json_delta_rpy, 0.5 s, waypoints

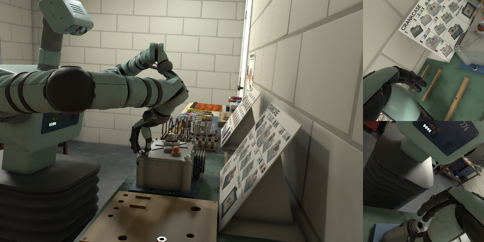R 397 -34 980, 0 0 -100, -88 48 0, 28, tips 12 19 105, 18 60 105, 4 60 105. L 364 361 1093, 1 0 -100, -98 19 -1, 66, tips 13 0 105, 20 -79 106, 5 -78 105. Camera 741 -872 1241, -26 95 -18, 96 28 6

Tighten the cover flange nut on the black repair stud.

{"right": {"position": {"x": 0.4, "y": 0.3, "z": -0.1}, "rotation": {"roll": -0.1, "pitch": 0.0, "yaw": -0.1}, "grip": 0.17, "thumb": {"thumb_x": 0.8, "thumb_y": 8.4, "thumb_z": 0.0}, "index": {"index_x": 0.0, "index_y": -6.8, "index_z": 0.0}, "middle": {"middle_x": 0.0, "middle_y": -8.8, "middle_z": 0.1}}, "left": {"position": {"x": 0.3, "y": 0.5, "z": -0.3}, "thumb": {"thumb_x": 0.3, "thumb_y": 0.4, "thumb_z": 0.1}, "index": {"index_x": 0.0, "index_y": -0.1, "index_z": 0.0}, "middle": {"middle_x": 0.8, "middle_y": -0.1, "middle_z": 0.1}}}
